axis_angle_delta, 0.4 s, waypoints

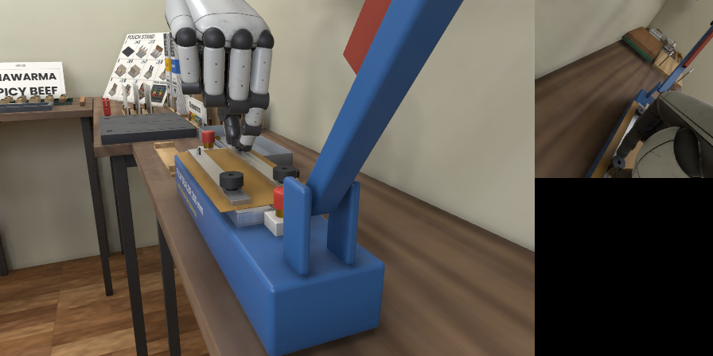R 573 -27 104, 1 0 -100, 8 -100 0, 5, tips 22 48 177, 22 86 178, 10 64 89, -15 61 79, -31 59 72. Base. Camera 411 -507 205, 37 88 -31, 92 -39 0

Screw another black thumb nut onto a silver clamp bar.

position: 0.0 0.0 0.0; rotation: 0.18 0.97 0.15 0.4; gripper: 0.9; thumb: 0.0 -0.3 0.0; index: 0.0 0.3 0.0; middle: 0.0 0.0 0.0; ring: 0.0 0.1 0.0; little: 0.1 0.0 0.0
base: 0.0 0.0 0.0
